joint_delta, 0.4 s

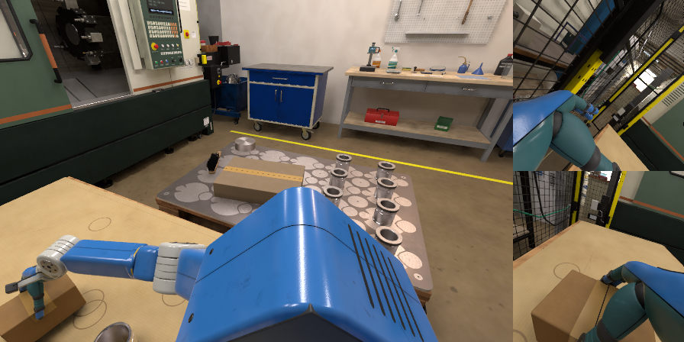R joints 44 30 -26 50 45 -42 35, 774 -250 656, 13 40 -91, 95 -31 0, 95, tips 14 -8 124, 21 102 125, 4 101 125. L joints 18 11 -10 133 2 -67 103, 588 94 986, 65 -75 -13, -74 -66 9, 96, tips 15 12 123, 21 -106 124, 4 -106 125. Torso joints 469. Base. Head -72 30. Camera 84 -87 1285, 26 -82 -50, -95 -31 0

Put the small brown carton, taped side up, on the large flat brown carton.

R458590511760476344632485t502545501i499471503m500482499 L499500500502500499500500 E501500
